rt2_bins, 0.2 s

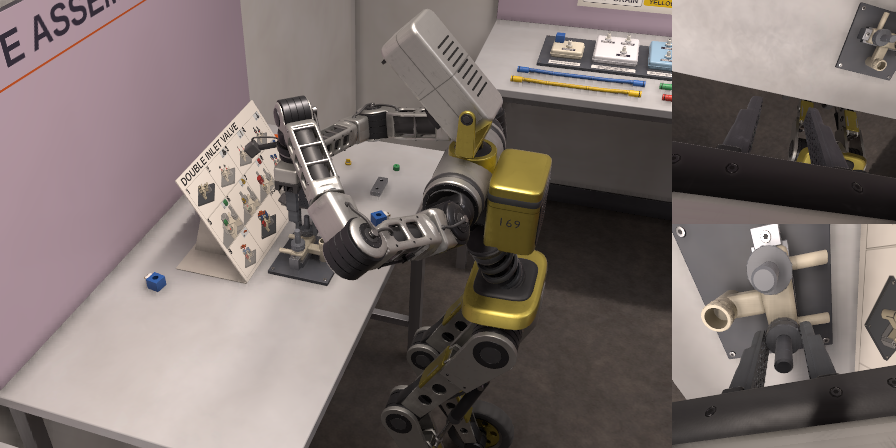R 424 36 70, 0 0 -100, 100 6 0, 33. L 321 300 324, 0 0 -100, 1 -100 0, 44. Base. Camera -211 1453 1190, 30 -76 -58, -94 -35 -2

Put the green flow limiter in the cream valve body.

0 128 128 128 128 128 127 255 128 128 128 128 128 128 153 128 128 128
